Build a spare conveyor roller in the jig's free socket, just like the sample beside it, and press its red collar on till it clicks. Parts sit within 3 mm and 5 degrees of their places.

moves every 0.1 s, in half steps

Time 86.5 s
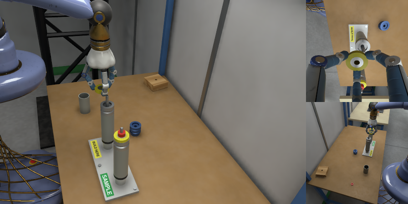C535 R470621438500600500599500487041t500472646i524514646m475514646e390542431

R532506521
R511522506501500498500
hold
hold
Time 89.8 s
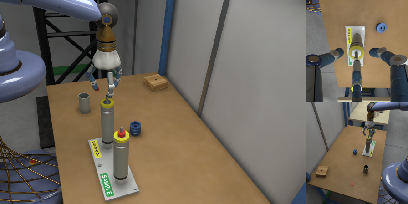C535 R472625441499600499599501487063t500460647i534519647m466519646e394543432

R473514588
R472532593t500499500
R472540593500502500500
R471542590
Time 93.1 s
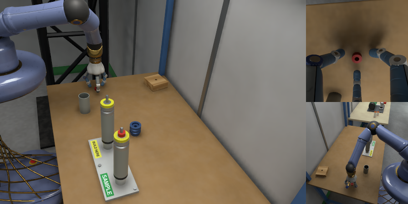C535 R442691546500600500598500482059t500462647i533519647m467519647e439574487

R500514500t500501500i499500500m501500500
Rt500503500i498499500m503498500
R500504500t500506499i494497499m506497499
R500504500t500510497i488493496m512493496
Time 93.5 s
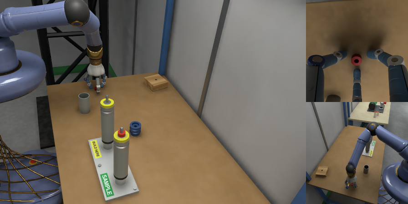C535 R442693546501600500598499482047t500468646i527516646m473516646e439575487

Rt500513496i483490494m516491494
R500500500t500511497i486492495m513492495
Rt500508498i491494497m509495497
R500496500t500507499i494496498m506496498
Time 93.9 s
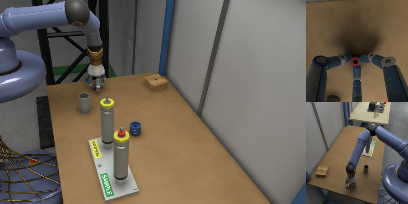C535 R442694546500600500598500482019t500479643i513508642m486508641e439575487

Ri494496498m506496498
Rt500508498i493496497m507496498
Rt500508497i492495497m508495497
Rt500509497
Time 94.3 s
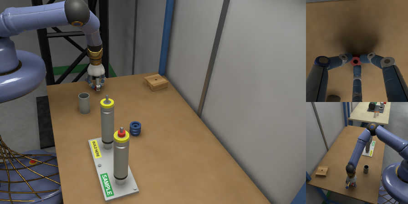C535 R442694546500600500598500482017t500481644i513508643m487508643e439575487

Ri491495496m508494496
hold
hold
R500482497
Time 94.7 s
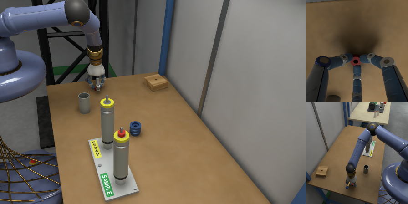C535 R442694546500600500598500482017t500481645i512508643m487508643e439575487

R502464491
R510448465
R518442435
R525440418
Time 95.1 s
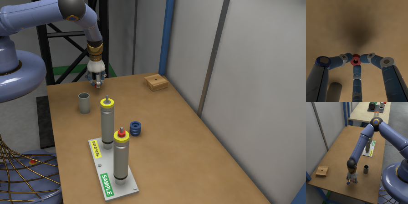C535 R444684539501600500598499482017t500481645i512508643m487508643e436567479

R526440410
R527440409499502502500
R527442409
R528442407
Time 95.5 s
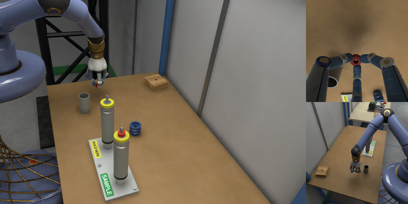C535 R450671520501600500598499481017t500481645i512508643m487508643e427556461

R525440408
R527440409
R527442409
R530442409499502502500
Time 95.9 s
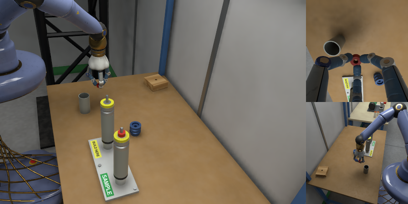C535 R455658501501600500598499481017t500481645i512508643m487508643e415549447

R528440407i492494496
R527442409500502500500
R528442407
R528440407
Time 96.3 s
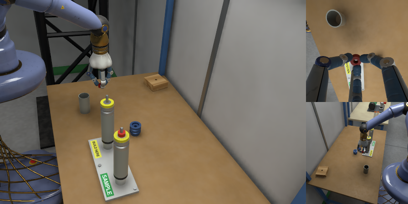C535 R461646481501600500598500479017t500481645i512508643m487508643e403545437

R530440409
R530440409
R528440407499502502500
R527442409
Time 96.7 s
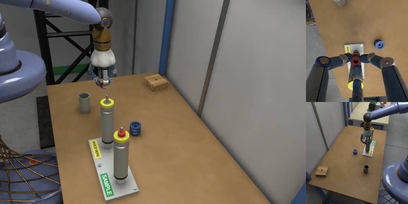C535 R466633461500600500598500479017t500481645i512508644m487508643e395544432

R529442410
R527448412
R525460418
R518490445498502499500
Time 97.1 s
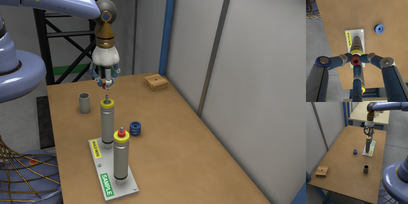C535 R471622443500600501598500479017t500481645i512508644m487508643e393546429

R510516475
R503518493
hold
hold
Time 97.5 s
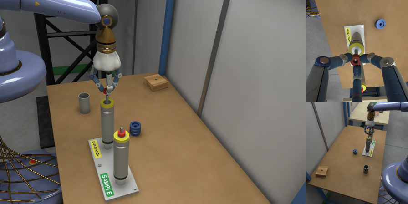C535 R473625439500600500598500478017t500481645i512508644m487508643e394547428

R500500500
hold
R500502500500500503500
R502504501502500504500
R503506500
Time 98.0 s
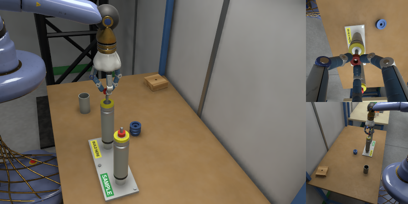C535 R473625439499600500598501478017t500481645i512508644m487508643e394548428

R501506498502500504500
R500506500
R502506501500500503500
R501506498t500509496i492493495
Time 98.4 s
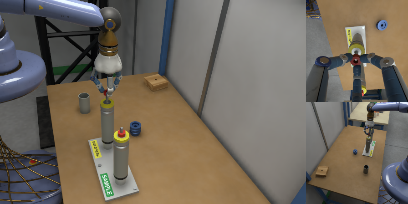C535 R473626439497600501597503478017t500481645i512508644m487508643e396549428

R501508498502500501500
R500510500
R499512502
R499512502
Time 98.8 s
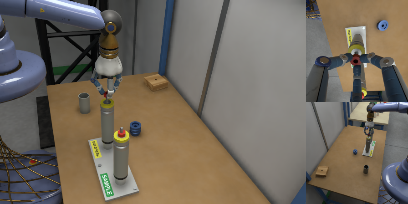C535 R473629439496600502597504478017t500481645i513508644m487508643e397550428

R500512500
R500510500
R500510500
R500510500
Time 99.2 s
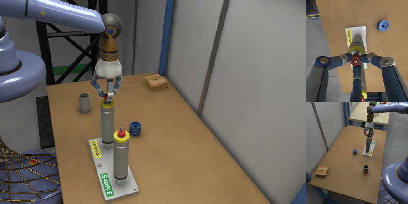C535 R473631439496600502597504478017t500481645i513508644m487508643e397551427

R500512500
R500512500
R500510500
R500510500
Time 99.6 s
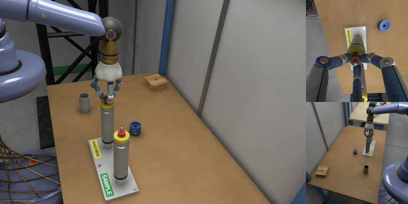C535 R473633439496600502597504478017t500481645i513508644m487508643e397552427

R500510500
R500510500
R500510500
Ri492494495m507494496
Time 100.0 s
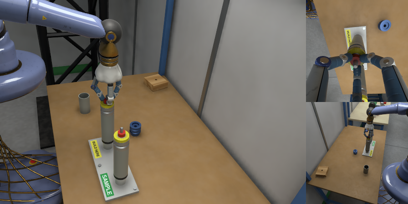C535 R473635439496600502597504478017t500481645i513507643m487508643e398553426

R500500500
hold
hold
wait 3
R502498501
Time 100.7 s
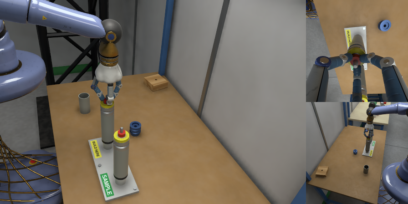C535 R473635439496600502597504478017t500481645i513508643m487508643e398553426

R502496501
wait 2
R500496500t500507497i494496497m505495498
R500494500t500502499i498498499m502498499
Rt500499500i501500500m500500499
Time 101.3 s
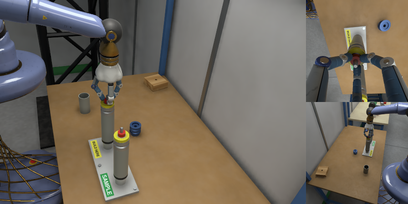C535 R473635439496600502597504478018t500480645i513508644m486508644e398553427

R499492502t500499500i501500500m499501500
R499478502t500499500i501501500m498501500
R497460500t500498500i502501500m498501500
R497436500t500493500i508504501m493504501
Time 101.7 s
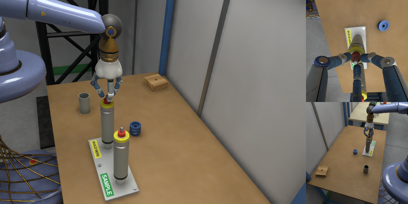C535 R473630439496600502597504478022t500478645i514509644m485509644e397551427

R492416504t500487501i514508502m487507502
R471418510t500483501i518510502m483510502
R452432518t500481501i519511502m481510502
R451458520t500481500i519511501m481510501
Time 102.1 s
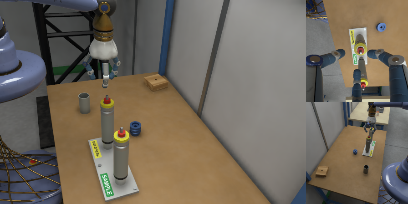C535 R469615441496600502597504478054t500463646i529517646m471517646e390542430

R463478517t500488500
R481492508
Rm497502500
hold
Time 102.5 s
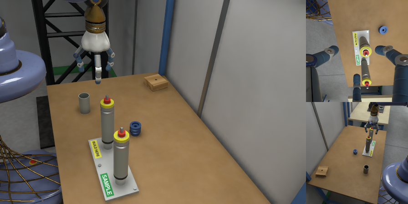C535 R463611443496600502597504478087t500448647i544526647m456525646e385539431

hold
hold
hold
hold
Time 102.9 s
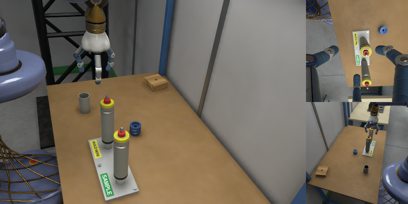C535 R463611443496600502597504478088t500448647i545526647m455526647e385539431

hold
hold
hold
hold
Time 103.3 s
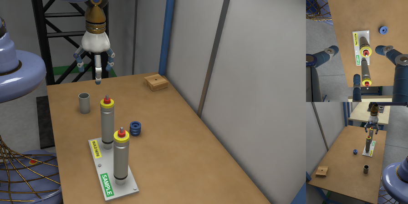C535 R463611443496600502597504478088t500448647i545526647m455526647e385539431

done
